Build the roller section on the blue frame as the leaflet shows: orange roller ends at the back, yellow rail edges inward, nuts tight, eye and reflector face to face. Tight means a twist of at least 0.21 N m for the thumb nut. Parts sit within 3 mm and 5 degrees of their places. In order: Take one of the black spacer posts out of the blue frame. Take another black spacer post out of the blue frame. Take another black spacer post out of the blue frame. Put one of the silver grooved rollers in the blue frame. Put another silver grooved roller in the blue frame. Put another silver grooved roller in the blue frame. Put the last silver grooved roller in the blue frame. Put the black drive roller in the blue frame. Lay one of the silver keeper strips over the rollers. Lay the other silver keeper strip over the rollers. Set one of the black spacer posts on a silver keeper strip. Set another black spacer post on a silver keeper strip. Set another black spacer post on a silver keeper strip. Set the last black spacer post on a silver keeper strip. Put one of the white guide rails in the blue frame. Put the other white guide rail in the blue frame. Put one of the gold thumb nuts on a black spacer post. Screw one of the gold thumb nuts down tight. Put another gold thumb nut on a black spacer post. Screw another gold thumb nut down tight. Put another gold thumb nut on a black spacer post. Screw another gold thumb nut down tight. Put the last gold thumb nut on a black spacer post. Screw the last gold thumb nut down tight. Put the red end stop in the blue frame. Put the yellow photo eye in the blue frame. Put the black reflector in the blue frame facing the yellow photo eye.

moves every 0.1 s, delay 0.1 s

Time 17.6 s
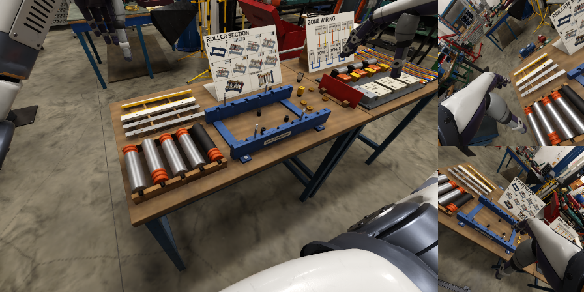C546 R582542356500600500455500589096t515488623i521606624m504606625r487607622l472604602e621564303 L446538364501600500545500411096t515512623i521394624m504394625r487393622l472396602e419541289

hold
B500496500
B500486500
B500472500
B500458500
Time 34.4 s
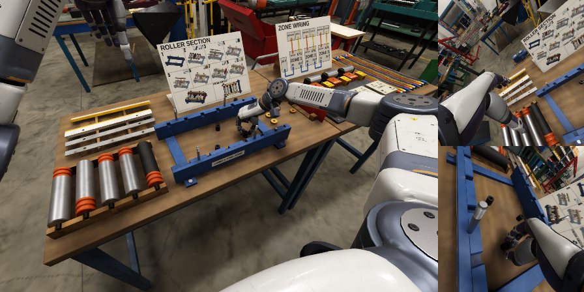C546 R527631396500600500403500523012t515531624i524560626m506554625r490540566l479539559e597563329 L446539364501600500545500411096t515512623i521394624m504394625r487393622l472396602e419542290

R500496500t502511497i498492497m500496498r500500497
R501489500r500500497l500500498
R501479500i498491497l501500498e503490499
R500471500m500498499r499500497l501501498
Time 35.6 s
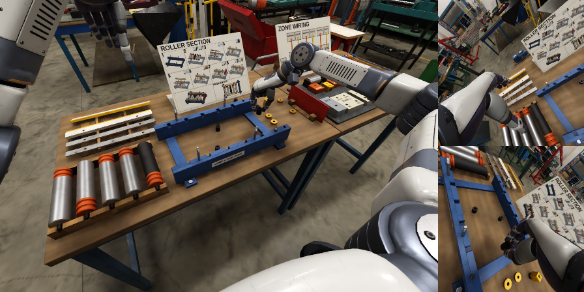C546 R538603398500600500408500538009t514532624i524561626m506553624r490541557l478541552e605555324 L446539364501600500545500411096t515512623i521394624m504394625r487393622l472396602e419543290

R545500509500519500500
R545501509500520500500m500499500r499501499
R545501508500520500500
R545500507500520499500
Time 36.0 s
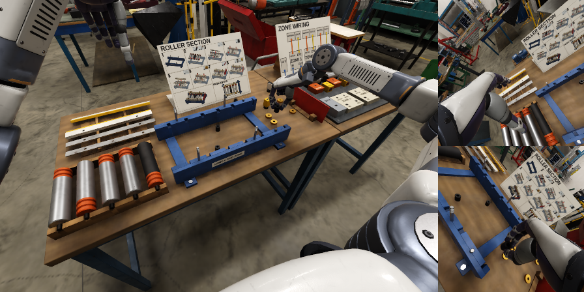C546 R558603402500600500423500564009t514532624i524561626m506553624r490542556l478542551e612554316 L446539364501600500545500411096t515512623i521394624m504394625r487393622l472396602e419543290

R546502508500519499500
R547506508500519500500
R546515509500517500500
R542525510500514500500
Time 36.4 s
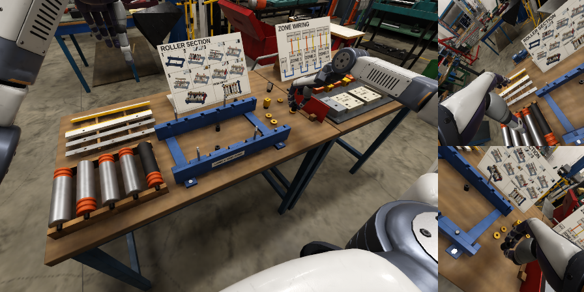C546 R574604405500600500440500580009t514532624i524561626m506553625r489543556l478542551e617554310 L446539364501600500545500411096t515512623i521394624m504394625r487393622l472396602e419543290

R535535509500510499500
R527540508500506499500
R518538506501504500500
R512534505t503510497m500498499r500501500
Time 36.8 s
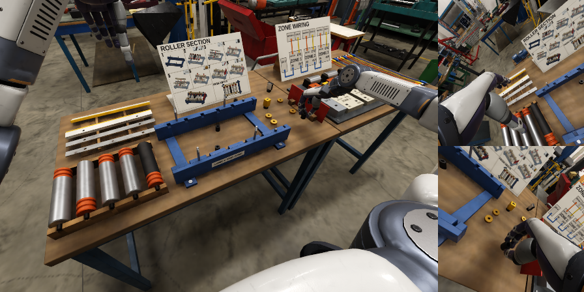C546 R589616408500600499453501588009t514532624i524561626m506553625r489543556l478542551e617555309 L446539364501600500545500411096t515512623i521394624m504394625r487393622l472396602e419543290

R506527503
R502519502e496500506
R501511501
hold
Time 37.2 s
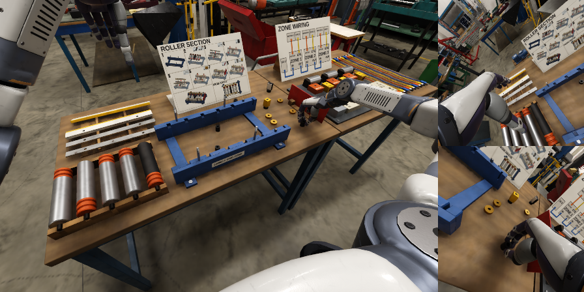C547 R592629410500600500455500589009t515533624i524561626m506553624r490543556l478542551e616558311 L446540364501600500545500411096t515512623i521394624m504394625r487393622l472396602e419543290

hold
hold
R500502500e501507499
R499506500
R499508500
